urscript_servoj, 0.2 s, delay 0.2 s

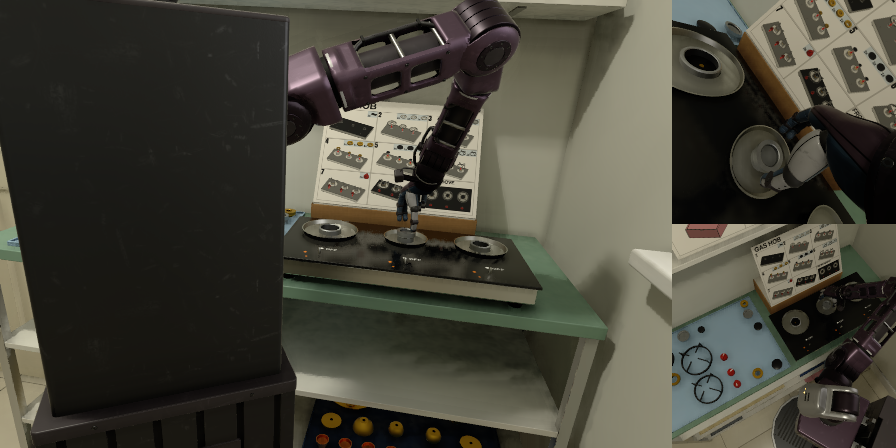R joints 35 121 -86 112 -49 2 149, 248 -523 106, 0 -2 -100, 98 -19 0, 59, tips 13 3 105, 20 76 106, 6 75 105, -8 34 56, -18 33 50. Torso joints 712. Base. Camera -561 -5 417, 87 -37 -33, -37 -93 6
servoj([0.6033, 2.1115, -1.5073, 1.9534, -0.8607, 0.0354, 2.5990])
rq_move(67)
set_thumb([0.013, 0.003, 0.105])
set_index([0.020, 0.076, 0.106])
set_middle([0.006, 0.075, 0.105])
set_ring([-0.008, 0.034, 0.056])
set_little([-0.018, 0.033, 0.050])
set_torso([0.712])
set_base([0.000, 0.000, 0.0000])

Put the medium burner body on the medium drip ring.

servoj([0.5748, 2.1687, -1.4639, 2.0080, -0.8445, 0.0344, 2.6038])
rq_move(63)
set_thumb([0.013, 0.003, 0.104])
set_middle([0.006, 0.076, 0.105])
set_ring([-0.008, 0.034, 0.055])
set_base([0.000, 0.000, 0.0001])
